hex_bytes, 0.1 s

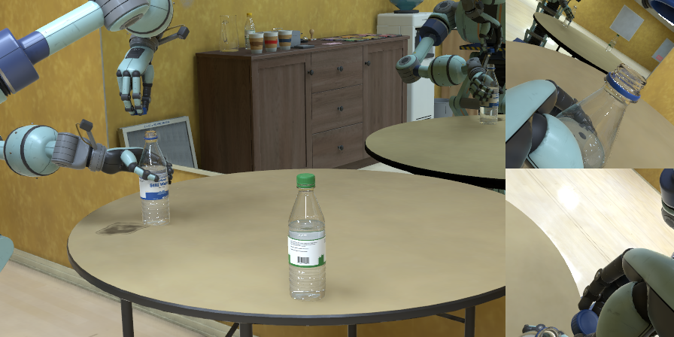R -258 281 1850, 0 100 -2, -35 -2 -94, 25, tips 15 26 124, 24 65 125, 6 66 125, -10 43 56. L -217 432 1843, 79 39 -46, -51 1 -86, 37, tips 14 -20 123, 20 -70 124, 4 -73 125, -13 -80 121. Camera 1294, -1 22 97, 100 3 0

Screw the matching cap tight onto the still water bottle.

7FB7FF7FA800800800E7E800800800800800800800800800800800800800800800800800800C5E800800800800800800800800800800800800
